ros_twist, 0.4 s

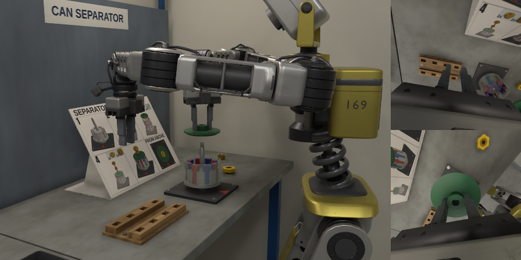R 344 -164 1023, 0 0 -100, -90 -44 0, 37. L 514 50 1017, 0 0 -100, -29 -96 0, 24. Base. Camera 114 1056 1248, 20 -96 -19, -98 -20 0

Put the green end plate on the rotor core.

right_twist: {linear: {x: -0.018, y: 0.089, z: -0.033}, angular: {x: 0.00, y: 0.00, z: 0.00}}
right_gripper: {position: 0.027}
left_twist: {linear: {x: 0.000, y: 0.000, z: 0.000}, angular: {x: 0.00, y: 0.00, z: 0.00}}
left_gripper: {position: 0.024}
cmd_vel: {linear: {x: 0.000, y: 0.000}, angular: {z: 0.000}}
